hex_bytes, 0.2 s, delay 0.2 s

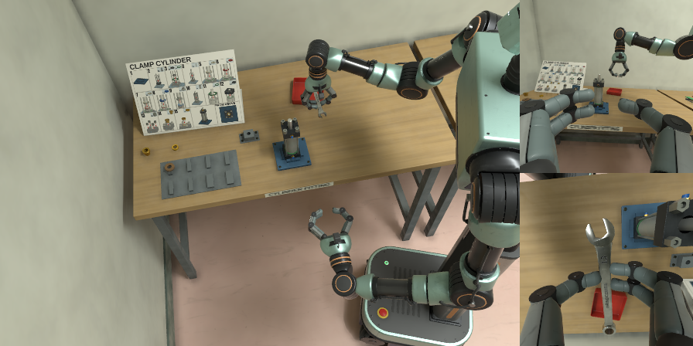R 98 1272 1104, 2 100 -5, -99 2 -13, 10, tips 0 -15 129, 12 12 130, -12 12 130. L 92 1237 662, -16 -11 98, 99 0 16, 29, tips 0 24 129, 12 -23 131, -12 -23 131. Base. Camera 2317, -7 84 54, 100 9 0

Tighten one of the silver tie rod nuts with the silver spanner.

7EC9337DC7E27FD90AFFF800800800800800800800800800800800800800800800C52800800800800800800800800800800800800
